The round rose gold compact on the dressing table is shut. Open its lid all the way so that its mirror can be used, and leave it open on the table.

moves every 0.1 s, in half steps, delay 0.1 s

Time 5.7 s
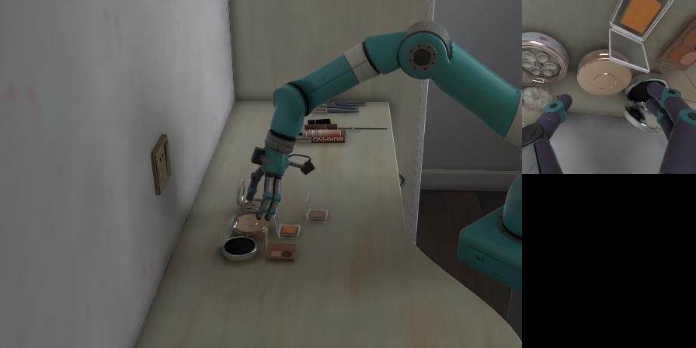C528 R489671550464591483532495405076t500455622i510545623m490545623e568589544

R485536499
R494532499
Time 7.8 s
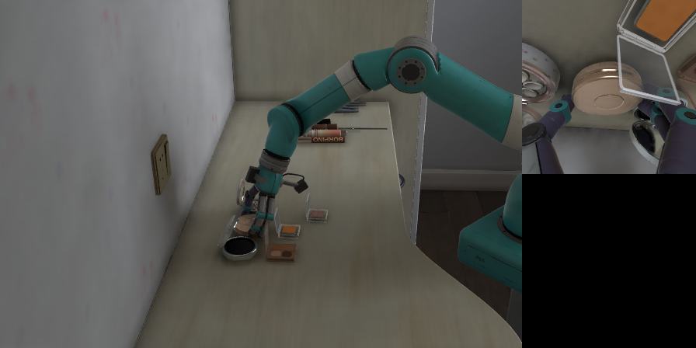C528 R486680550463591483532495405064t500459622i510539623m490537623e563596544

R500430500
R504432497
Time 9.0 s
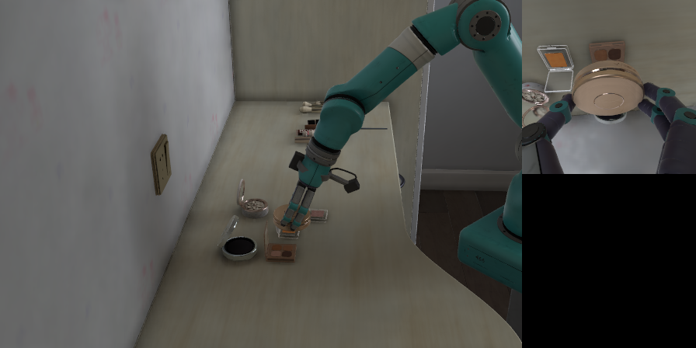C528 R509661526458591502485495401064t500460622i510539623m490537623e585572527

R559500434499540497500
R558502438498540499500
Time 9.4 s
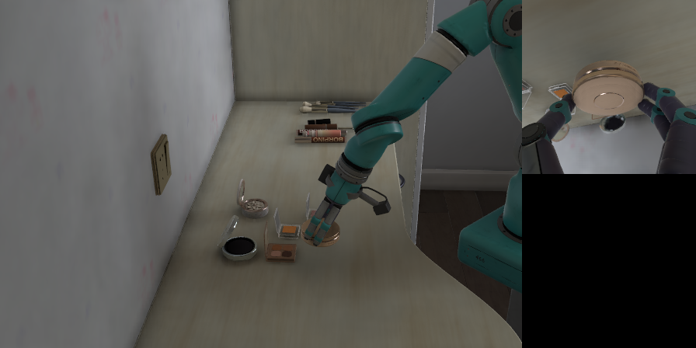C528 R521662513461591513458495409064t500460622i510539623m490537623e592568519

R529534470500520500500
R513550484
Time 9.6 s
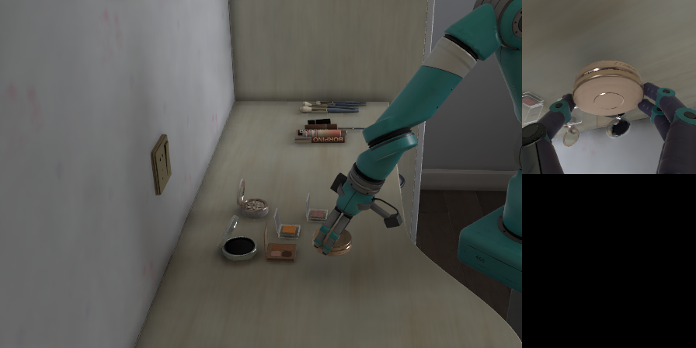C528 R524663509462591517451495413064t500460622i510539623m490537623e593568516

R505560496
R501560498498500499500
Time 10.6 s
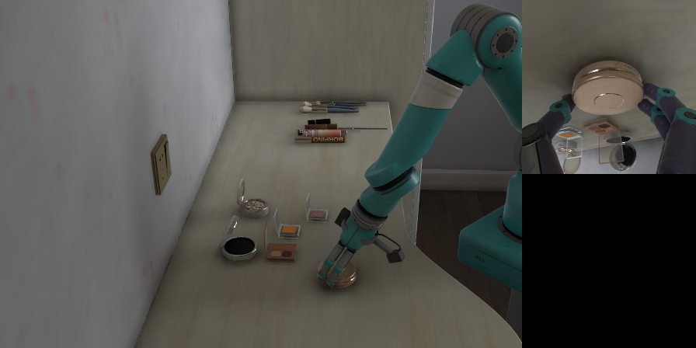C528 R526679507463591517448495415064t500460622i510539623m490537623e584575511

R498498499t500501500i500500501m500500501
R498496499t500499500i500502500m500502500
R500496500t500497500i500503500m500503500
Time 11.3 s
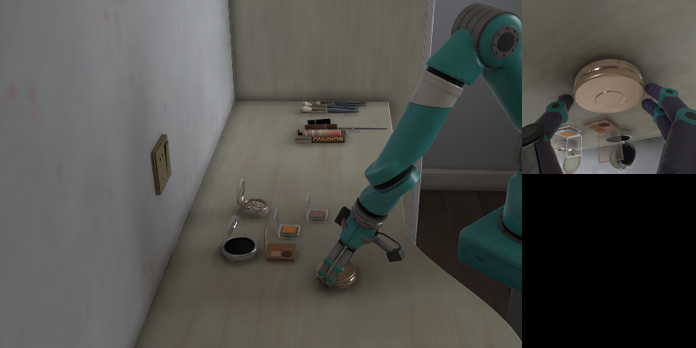C528 R526679507463591517449495414074t500455622i510544624m490542624e584574512

R499502502499468481500
R499502502499468479500t500499500
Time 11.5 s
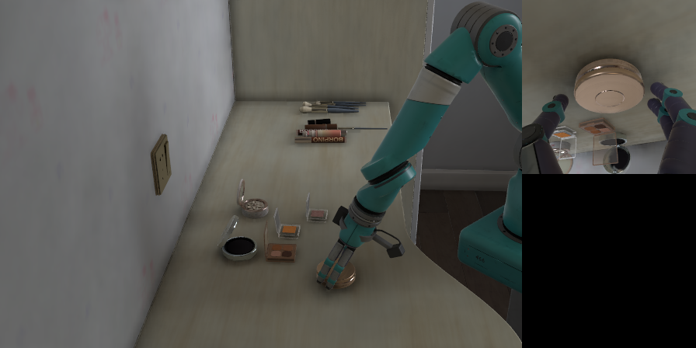C528 R526679507466593514456497410084t500450622i510549624m490548624e584574513

R500500500499468479500
R499500502499466479500
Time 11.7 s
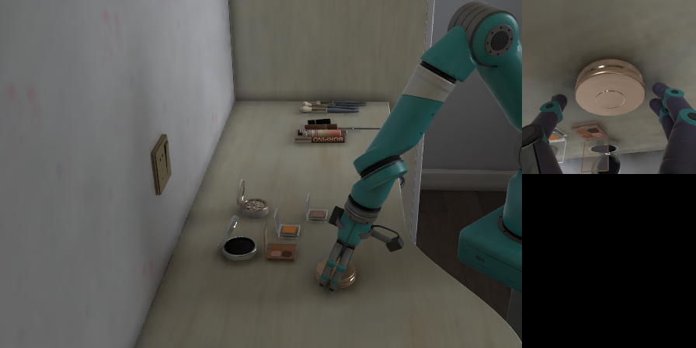C528 R526679507472595510467500406086t500449622i510550624m490549624e583575514

R500502500499466479500
R500502500499466479500
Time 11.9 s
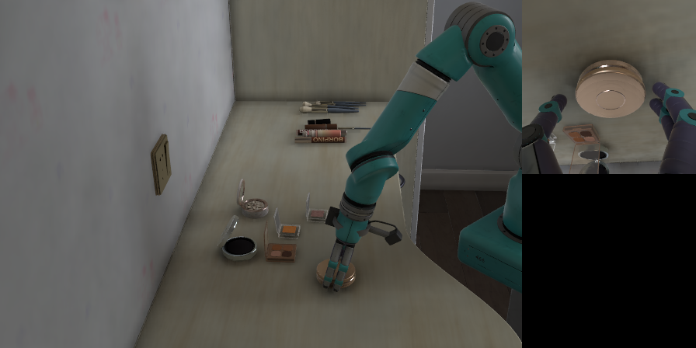C528 R526679507478597507478502402086t500449622i510550624m490549624e582575515

R500502500499466481500
R499502502499466481500
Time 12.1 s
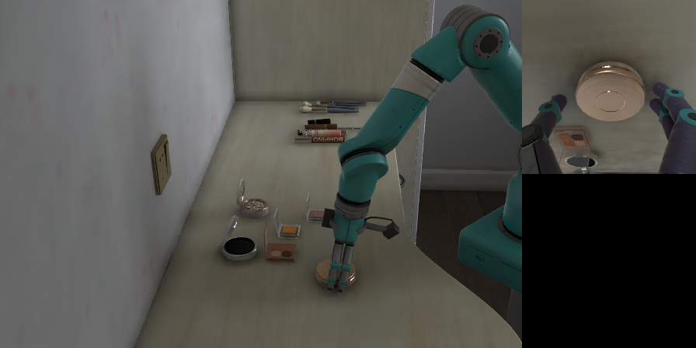C528 R527679507483598505487503401086t500449622i510550624m490549624e580576516

R497504501499468479500
R497506501499468479500
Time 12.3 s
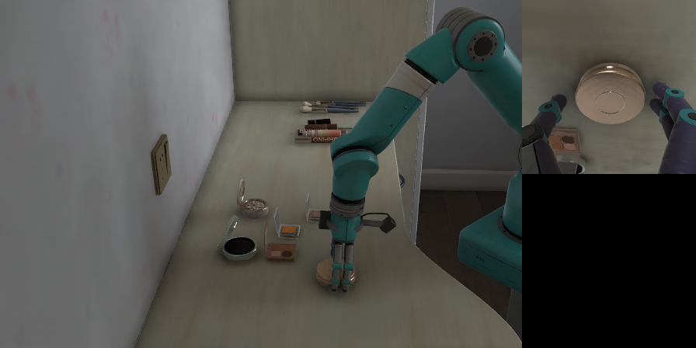C528 R527679507491600502503503400086t500449622i510550624m490549624e578577517

R499506502499468479500
R500504500499466479500
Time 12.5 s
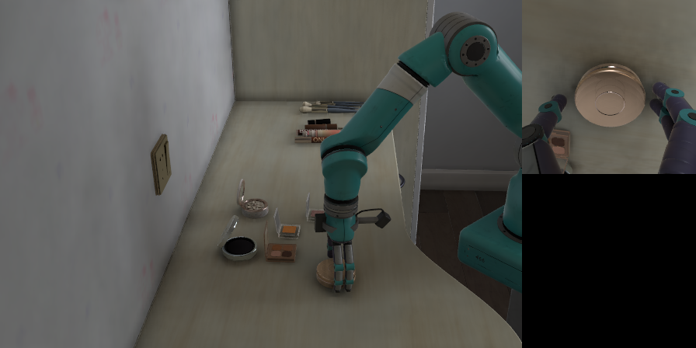C528 R526680507498600502514502401086t500449622i510550624m490549624e576580517

R498504499499466481500
R498506499499470481500
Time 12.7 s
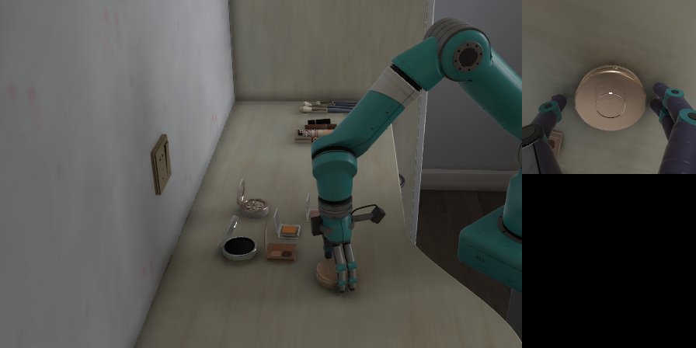C528 R527680508504600501523501403086t500449622i510550624m490549624e573582517

R500504500499482488500
R500502500500492496500
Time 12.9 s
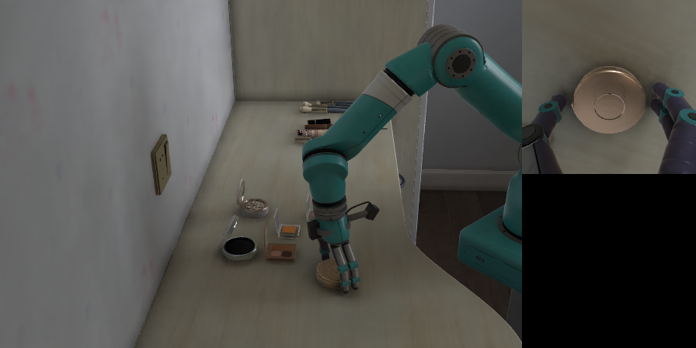C528 R527681507510599502535498406086t500449622i510550624m490549624e571584517

hold
hold
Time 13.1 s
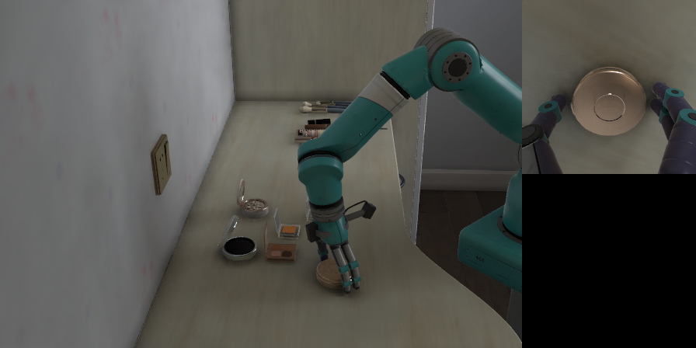C528 R527681507514599502540496408086t500449622i510550624m490549624e570585516

Rt500505500i500497500m500498500
R499498497t500513500i500489500m500490500
hold
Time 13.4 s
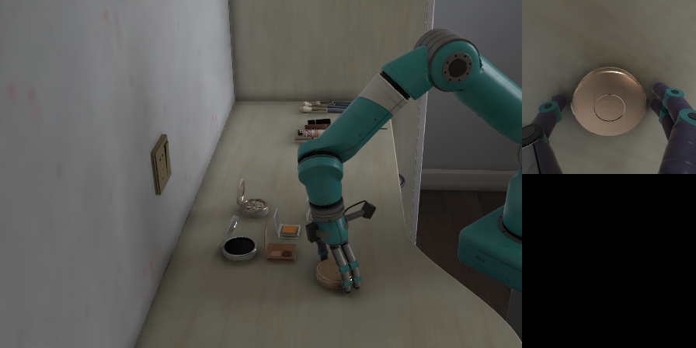C528 R527681507514599502540496409085t500450622i510549624m490549624e570585516

Ri500489500m500490500
Rt500504500i500489500m500490500
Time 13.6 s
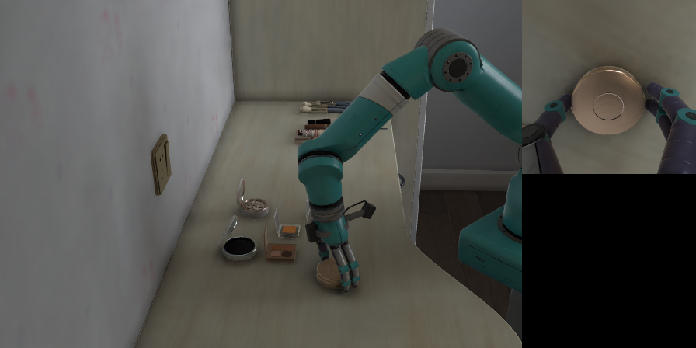C528 R527681507514599502540497409069t500459622i510542624m490542624e570585516

R500500500501500498500t500493500i500501500m500501500
R498500499503500490500t500508500i500493499m500493499
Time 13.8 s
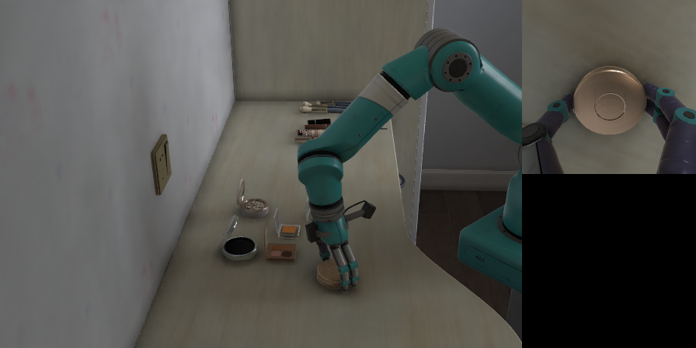C528 R527681507514599502540497409065t500459623i510538624m490540624e570585516

R498502499506500480500t500525497i500484498m500484498
R496504500506500476500t500534493i500474495m500474495
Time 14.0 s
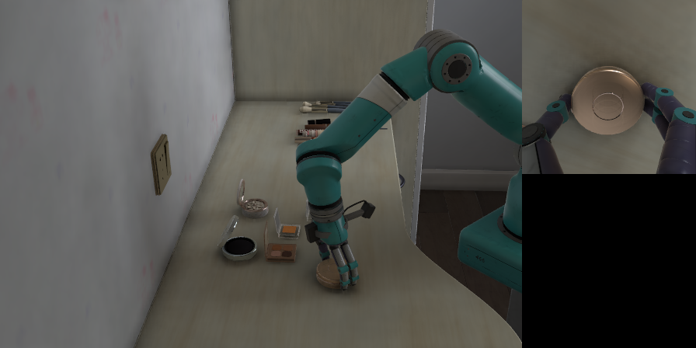C528 R527681507517599503540496408067t500457623i510538624m490539624e569586516

R496504500507500474500i500474495
R496504498509500475500t500535490i500469492m500469493
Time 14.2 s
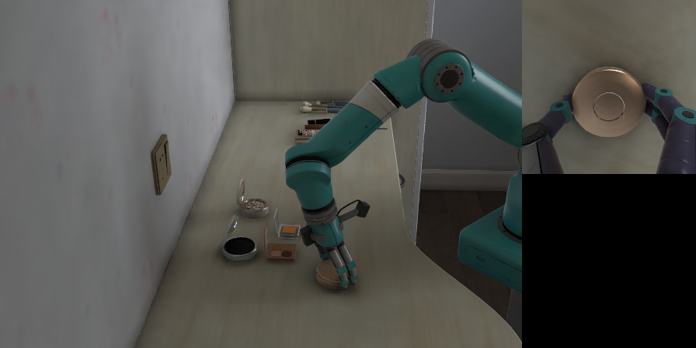C528 R526681507525597506540495408062t500461623i510536623m490538623e566590515

R496504498509500475500
R498504499507500474500
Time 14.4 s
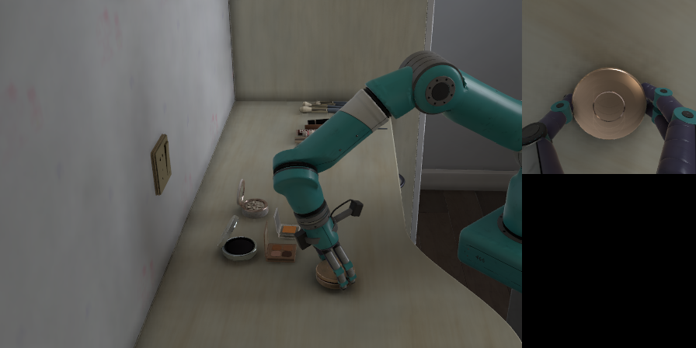C528 R526681507534594509539494408061t500461622i510536623m490538623e563595514

R497506501507500474500i500477495m500467493
R496504500509500475500
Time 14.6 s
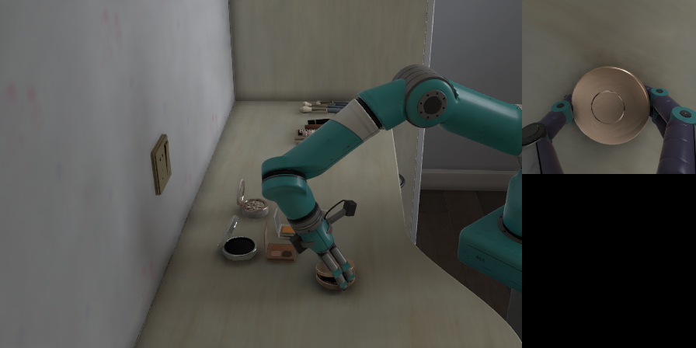C528 R526681507542590511539493408059t500462622i510531622m490538623e560601513

R496504498508500477500
hold
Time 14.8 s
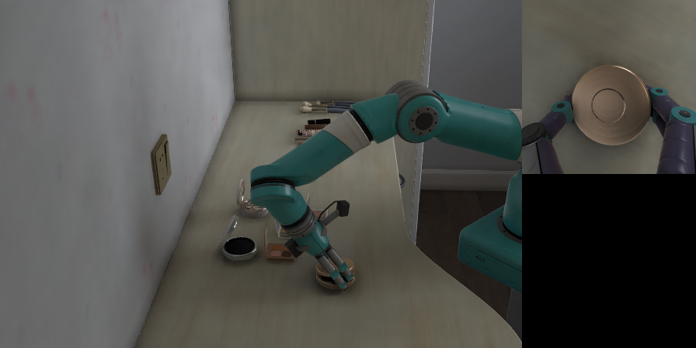C528 R526681507550586513538492408058t500462622i510531623m490539623e557608512

R500502500501500494500
R502502501
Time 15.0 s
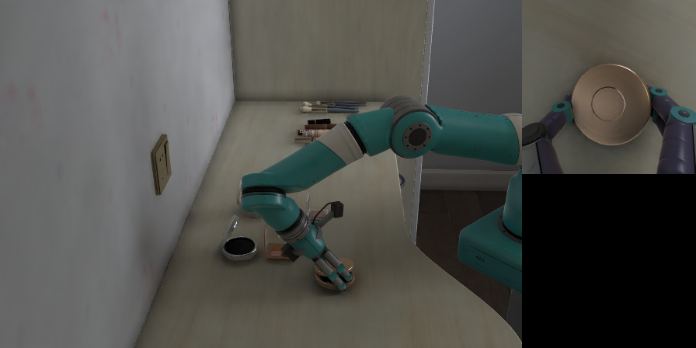C528 R525681507555583515537492408058t500462622i510532623m490539623e555612512

hold
Rt500526495i500481496m500474496
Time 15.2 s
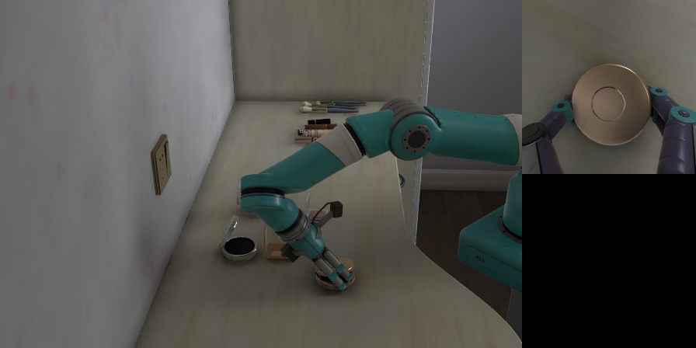C528 R526681507555582515537491408058t500462622i510532623m490539623e555613512

R502500501t500509499i500494499m500491500
R502498501t500499500i500501500m500501500
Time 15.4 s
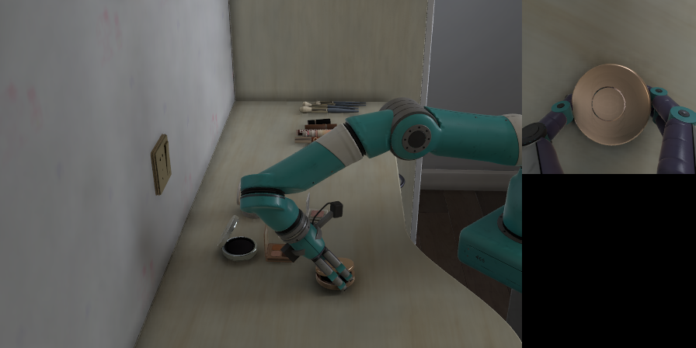C528 R526681507555582515537491408059t500462622i510532623m490539623e555613512

R500496500t500498500i500502500m500502500
R500494500t500497500i500504500m500503500
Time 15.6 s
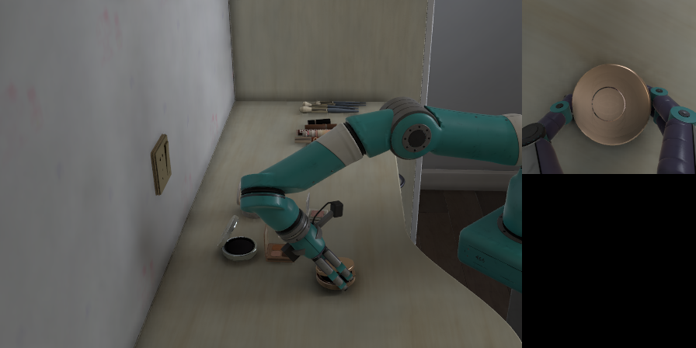C528 R526681507555582515537491408061t500461622i510532623m490540623e555613512

Rt500496500i500505500m500503500
R500496500t500488500i500516500m500511500
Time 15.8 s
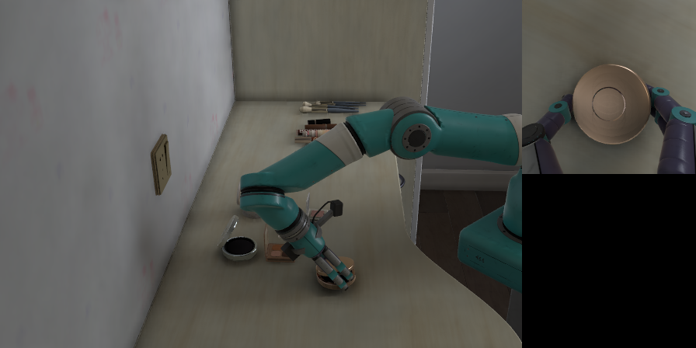C528 R526680507556582515537491408065t500459622i510534623m490542623e555613512

Rt500490500m500510500
R500498500501500503500t500494500m500505500
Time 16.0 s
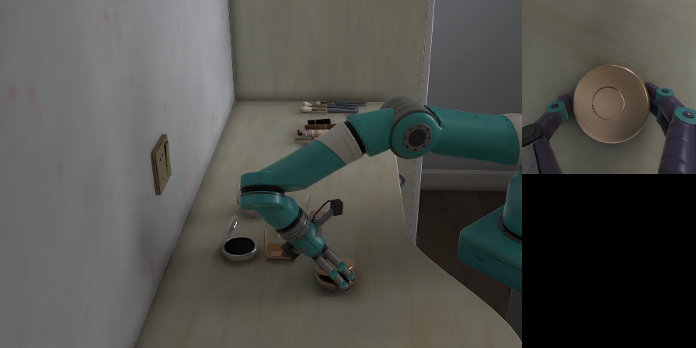C528 R526680507556582515537491408078t500453622i510542624m490548623e555613512

R500492500507496513500
R502482496515492524500
